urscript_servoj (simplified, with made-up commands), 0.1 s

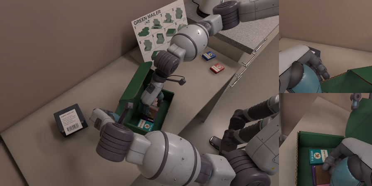R joints 70 -7 -88 76 58 -60 15, 496 400 866, -14 -12 -98, 32 93 -16, 45, tips 21 25 153, 30 92 155, 6 90 154. L joints 16 36 33 93 64 -88 8, 567 594 987, 5 -58 -81, -97 -23 11, 32, tips 21 -32 153, 30 -83 155, 6 -85 154. Torso joints 554. Base. Camera 284 819 1628, 34 -48 -81, -81 -59 0
right: servoj([1.2269, -0.1151, -1.5391, 1.3311, 1.0161, -1.0447, 0.2536])
right: rq_move(158)
right: set_thumb([0.021, 0.025, 0.153])
right: set_index([0.030, 0.092, 0.155])
right: set_middle([0.006, 0.090, 0.154])
left: servoj([0.2816, 0.6312, 0.5779, 1.6200, 1.1152, -1.5321, 0.1377])
left: rq_move(187)
left: set_thumb([0.021, -0.032, 0.153])
left: set_index([0.030, -0.083, 0.155])
left: set_middle([0.006, -0.085, 0.154])
set_torso([0.554])
set_base([0.000, 0.000, 0.0000])

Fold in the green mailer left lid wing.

right: servoj([1.2232, -0.1234, -1.5425, 1.3065, 1.0314, -1.0499, 0.2386])
right: rq_move(142)
right: set_index([0.029, 0.093, 0.155])
right: set_middle([0.006, 0.104, 0.158])
left: servoj([0.2862, 0.6329, 0.5767, 1.6151, 1.1165, -1.5315, 0.1361])
left: rq_move(203)
left: set_thumb([0.021, -0.036, 0.153])
left: set_index([0.030, -0.077, 0.155])
left: set_middle([0.006, -0.081, 0.154])
set_base([0.000, 0.000, 0.0002])
